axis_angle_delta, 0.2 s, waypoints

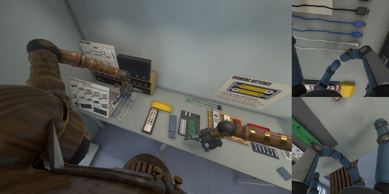R 426 -308 52, 0 0 -100, -99 -16 0, 1, tips 0 -11 162, 122 0 174, 0 10 162, -121 0 174. L 594 381 79, -1 0 -100, 64 77 0, 7, tips 0 13 163, 146 0 158, 0 -13 163, -146 0 158. Base. Head 20 52. Camera 107 25 839, 58 21 -79, 34 -94 0

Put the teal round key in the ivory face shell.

right position: 0.2 4.1 0.6; rotation: -0.01 0.06 -1.00 1.0; gripper: 0.0; thumb: 0.0 0.3 -0.2; index: 0.0 0.0 0.0; middle: 0.0 -0.4 -0.3; ring: 0.0 0.0 0.0
left position: 0.0 0.0 0.0; rotation: -0.99 0.09 0.10 0.1; gripper: 0.7; thumb: 0.0 0.0 0.0; index: 0.0 0.0 0.0; middle: 0.0 0.0 0.0; ring: 0.1 0.0 0.1
base: 0.0 0.0 0.0
head: -0.1 0.0
